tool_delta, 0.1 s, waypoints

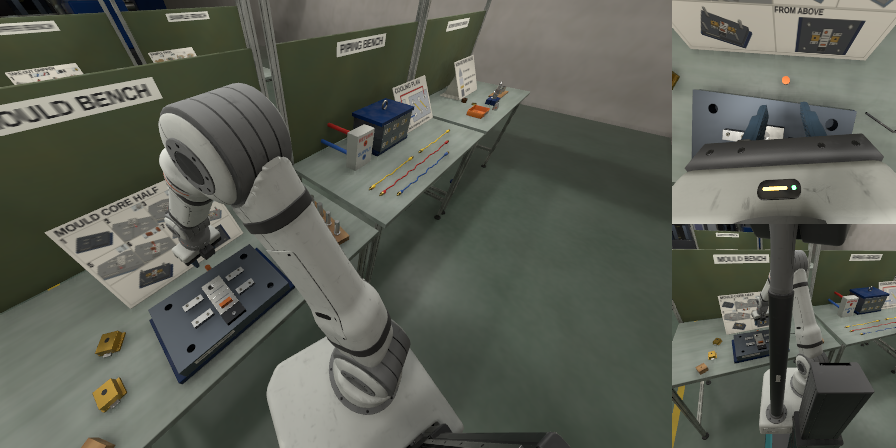R -410 577 399, -32 93 19, 52 0 85, 46. Base. Head -29 47. Camera 714, 0 73 68, 100 0 0

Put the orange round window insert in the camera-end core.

R519502550500501499500 B500500499 E500501
